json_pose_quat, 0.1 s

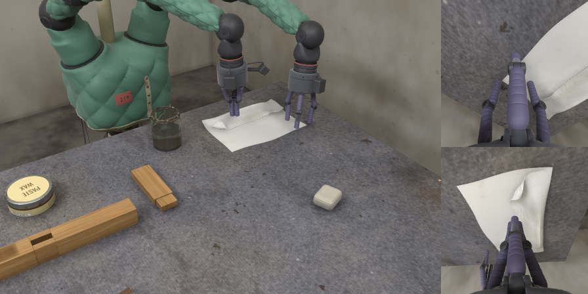R 659 104 52, 8 3 -100, -94 -32 -8, 2. L 761 256 24, 13 -17 -98, -30 -95 12, 61. Camera 1626 -569 749, -69 45 -57, 54 84 0
{"right": {"position": [0.659, 0.104, 0.052], "rotation": [0.034, -0.813, 0.581, -0.024], "gripper": 0.002}, "left": {"position": [0.761, 0.256, 0.024], "rotation": [0.074, 0.983, -0.147, 0.078], "gripper": 0.061}}

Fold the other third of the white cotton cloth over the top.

{"right": {"position": [0.623, 0.095, 0.030], "rotation": [0.000, -0.813, 0.582, -0.004], "gripper": 0.000}, "left": {"position": [0.762, 0.256, 0.012], "rotation": [0.074, 0.983, -0.147, 0.079]}}
